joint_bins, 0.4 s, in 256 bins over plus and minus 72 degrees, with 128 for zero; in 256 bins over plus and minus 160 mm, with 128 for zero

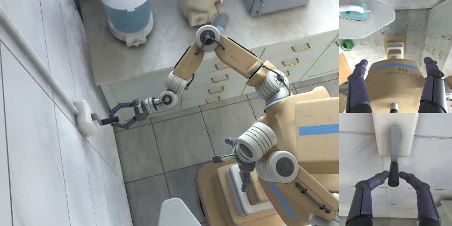R joints 111 54 -131 104 0 -43 -158, 630 -355 1124, 96 0 -27, 0 -100 1, 21, tips 0 -22 146, 0 15 146. L joints 162 -16 -131 51 15 106 -25, 283 -20 1378, 0 0 -100, 0 -100 0, 126, tips 0 75 146, 0 -74 147. Torso joints 546. Camera 524 120 2287, -9 -35 -93, -97 25 0

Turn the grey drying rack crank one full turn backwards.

126 141 131 142 133 128 130 164 128 104 128 128 154 129 127 128 127 127 128 128 128 255 128 128 128 128 128 128 128
